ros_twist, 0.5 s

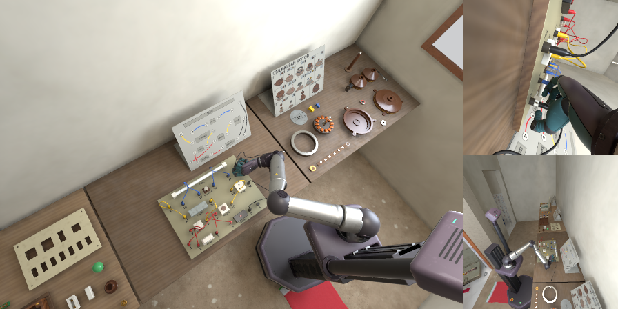R 547 356 43, 68 58 -45, -64 77 2, 20, tips 17 22 106, 17 72 108, 6 43 74, -10 40 66, -21 40 58. Base. Camera 116 640 1323, 35 -21 -91, -32 -94 9

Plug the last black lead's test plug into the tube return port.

twist: {linear: {x: 0.011, y: -0.003, z: 0.021}, angular: {x: 0.00, y: 0.00, z: 0.00}}
gripper: {position: 0.021}
thumb: {thumb_x: 0.000, thumb_y: 0.000, thumb_z: 0.000}
index: {index_x: 0.000, index_y: 0.000, index_z: 0.000}
middle: {middle_x: 0.000, middle_y: 0.000, middle_z: 0.000}
ring: {ring_x: 0.000, ring_y: 0.000, ring_z: 0.000}
little: {little_x: 0.000, little_y: -0.002, little_z: 0.002}
cmd_vel: {linear: {x: 0.000, y: 0.000}, angular: {z: 0.000}}
